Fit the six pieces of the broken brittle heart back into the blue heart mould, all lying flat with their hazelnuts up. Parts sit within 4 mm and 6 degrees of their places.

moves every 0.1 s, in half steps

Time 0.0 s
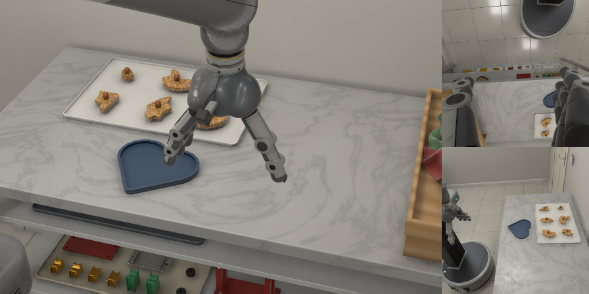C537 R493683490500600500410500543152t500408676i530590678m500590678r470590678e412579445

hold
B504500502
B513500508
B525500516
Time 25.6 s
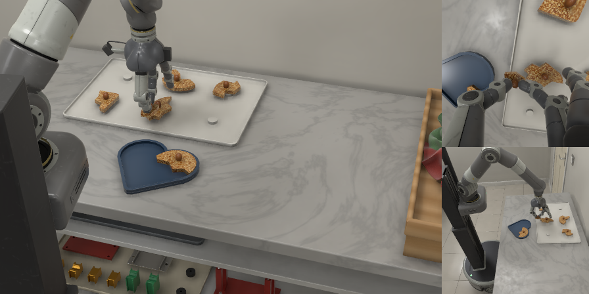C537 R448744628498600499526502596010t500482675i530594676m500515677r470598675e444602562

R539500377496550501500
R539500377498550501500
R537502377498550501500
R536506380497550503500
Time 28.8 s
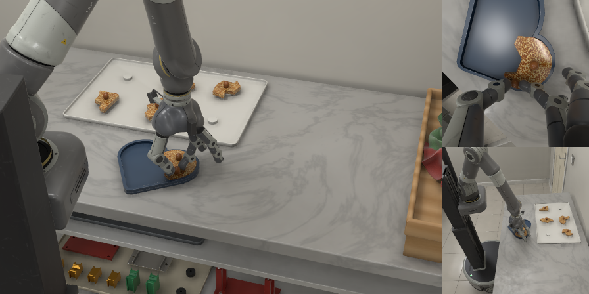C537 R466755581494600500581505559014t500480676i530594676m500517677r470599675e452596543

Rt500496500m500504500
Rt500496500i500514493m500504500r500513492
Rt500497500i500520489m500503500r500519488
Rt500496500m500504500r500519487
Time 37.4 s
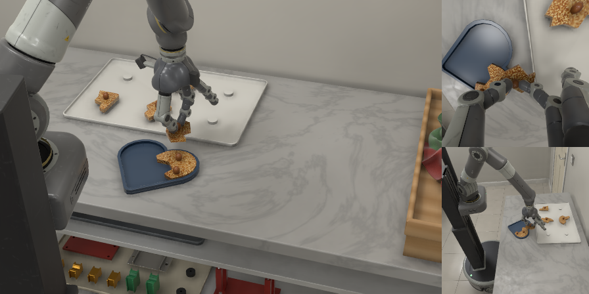C537 R464744605499600500553500585010t500483675i530598676m500516677r470617664e448597550

R446506392499470503500
R452512403498472501500
R462522422496478501500
R475528448496484501500
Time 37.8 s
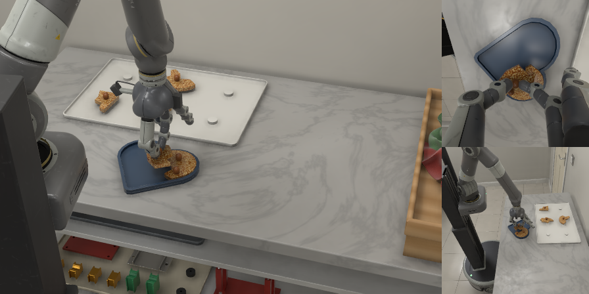C537 R454748586499600499536501593010t500483675i530598676m500516677r470617664e443591542

R486528471499492503500
R493520488
R499512496
R501506502
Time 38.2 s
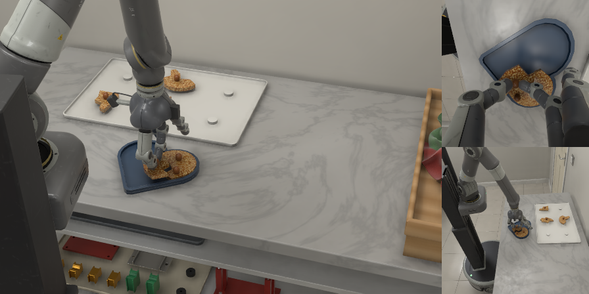C537 R453752583498600499534501594010t500483675i530598676m500516677r470617664e445592544

R501502502
hold
hold
R500502500499500498500
R500506500
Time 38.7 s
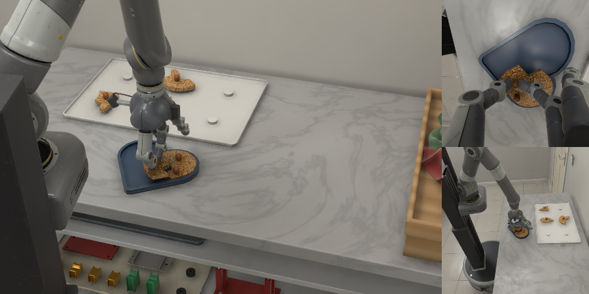C537 R453752583499600499534502594010t500483675i530598676m500516677r470617664e445593545

R500510500
R500512500
R500512500
R500512500
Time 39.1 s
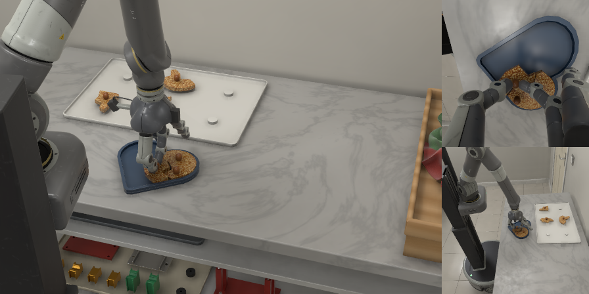C537 R453755583499600499534502594010t500483675i530598676m500516677r470617664e446594547

R504508500
R507502501
R508500499
R506502500
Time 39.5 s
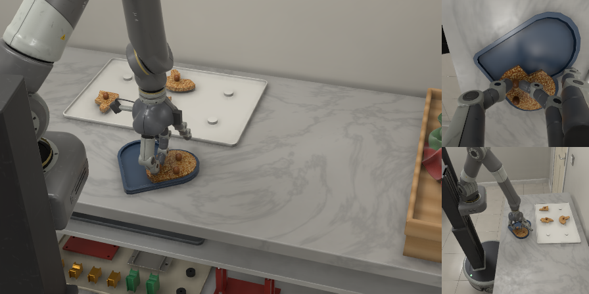C537 R454756584499600499534502594010t500483675i530598676m500516677r470617664e447595548

R504502500
hold
hold
Rt500505499i500502499m500494498r500503498
R502498499t500499500i500501500m500499500r500499500
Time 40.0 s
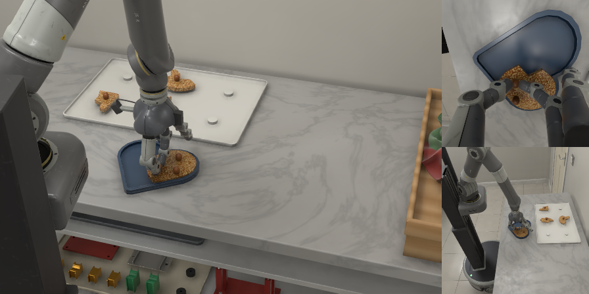C537 R455756583499600499534502594010t500483675i530598676m500516677r470618663e447595548

Rt500498500m500501500r500499501
R502498499t500497500m500503500
R500498500t500497500m500504500
Rt500496500i500501499m500504500
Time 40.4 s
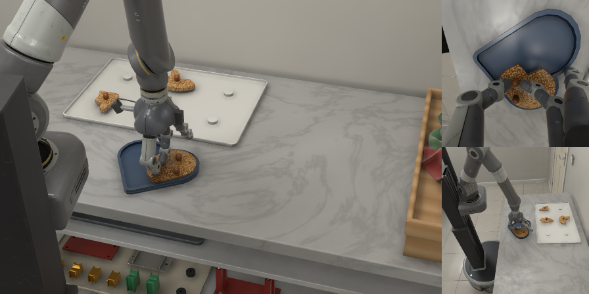C537 R455755583499600499534502594015t500480676i530598676m500518678r470617663e447595547

Rt500496500i500512493r500503497
Ri500518488m500502500r500505496
R500498500t500496500m500503500
R500492500i500507495m500503500r500508493
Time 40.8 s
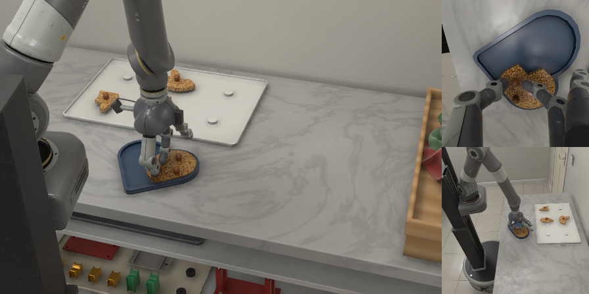C537 R455755583499600499534502594023t500476676i530610669m500522678r470618663e447595547

R500482500i500513490r500505496
R500464504500498500500i500511491r500504497
R496448510i500508493
R486442529500494500500i500505496
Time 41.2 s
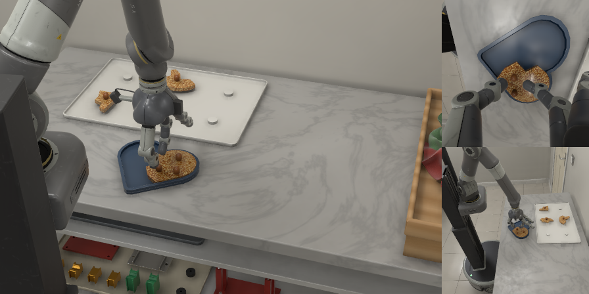C537 R455748584499600499533501594028t500473676i530621661m500525678r470624658e443590542

R476446553500488500500i500505496e480484487
R466464581498484501500
R457482601500480500500
R451494614500476500500
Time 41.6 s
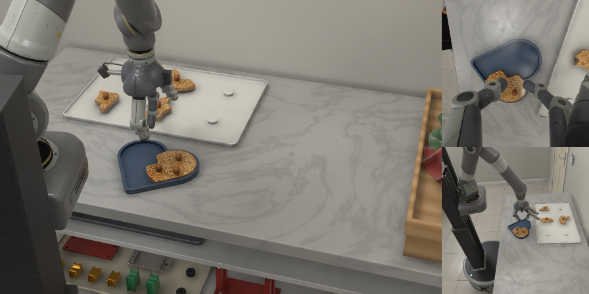C537 R449739598500600498524502597028t500473676i530624658m500525678r470624658e440590545

R447498616500476500500
R447500614503476501500
R448500613503476501500
R449500615502476499500e499544567
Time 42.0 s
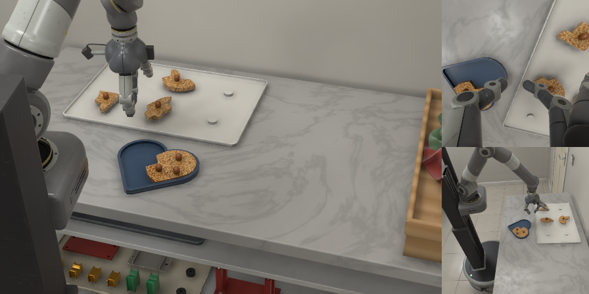C537 R436739626499600498503502600028t500473676i530623658m500525678r470624658e440597560

R449500615502476499500
R448500613502478499500
R451500608502478499500
R459500592504480500500
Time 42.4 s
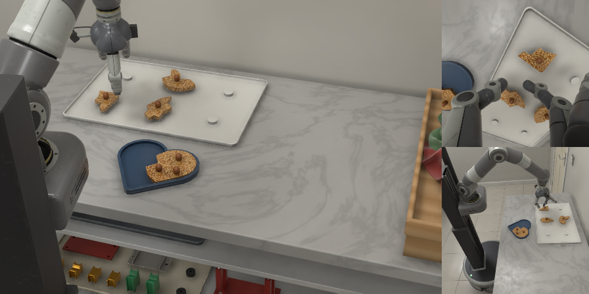C537 R425739651500600498486502599028t500473676i530623658m500525678r470624658e437609576

R469500573504486500500
R483498543502492499500
R491500521502496499500
hold
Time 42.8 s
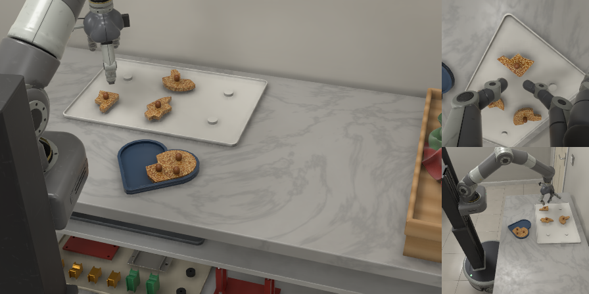C537 R420739662500600499478501598028t500473676i530623658m500525678r470624658e435614582

R500498500
hold
R500500500
R500502500
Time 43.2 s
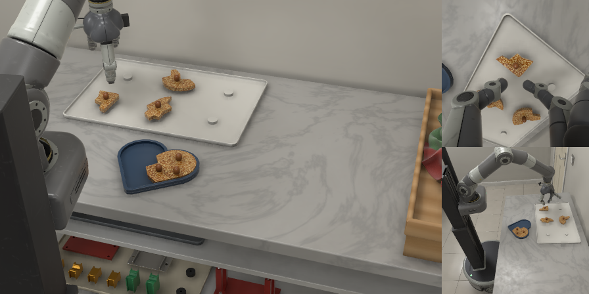C537 R420739662500600500478500598028t500473676i530623658m500525678r470624658e435614582

R497508499
R493516499
R488528498
R487540499
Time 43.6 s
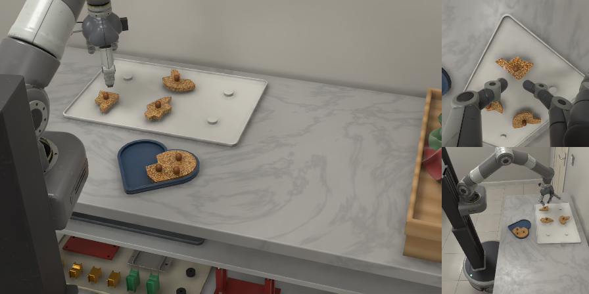C537 R419743662500600500478500598028t500473676i530623658m500525678r470624658e434616584

R486544497e504524516
R488542498
R491534499
R493524499
